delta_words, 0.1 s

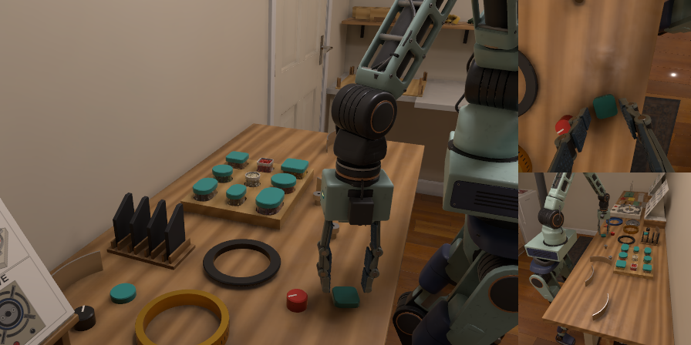R 144 453 599, 0 100 0, 100 0 0, 54. Base. Camera 496, 0 41 91, 100 0 0

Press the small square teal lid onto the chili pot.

R down 8 B500500500
